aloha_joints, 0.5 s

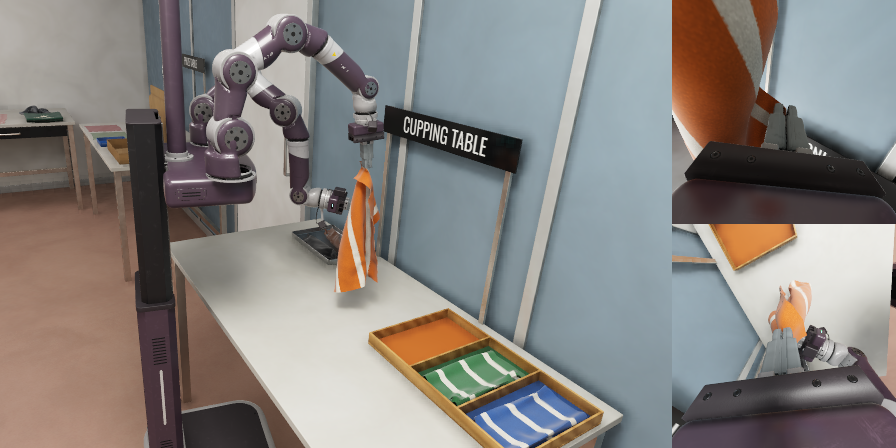R joints -6 5 38 83 0 47 -83, 475 -145 511, 12 1 -99, -99 1 -12, 2. L joints -29 46 66 64 0 -79 -1, 522 -68 338, 87 -48 -12, 49 87 2, 6. Torso joints 991. Base. Camera -159 -1498 885, 35 87 -36, 93 -35 6
[-0.509, 0.806, 1.145, 1.111, 0.005, -1.373, -0.024, 0.06, -0.108, 0.085, 0.668, 1.444, -0.001, 0.817, -1.452, 0.02, 0.991, 0.000, 0.000, 0.000]

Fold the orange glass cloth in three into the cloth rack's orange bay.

[-0.460, 0.659, 1.149, 1.245, 0.007, -1.253, -0.209, 0.02, -0.141, 0.075, 0.673, 1.458, -0.003, 0.811, -1.383, 0.00, 0.991, 0.000, 0.000, 0.000]
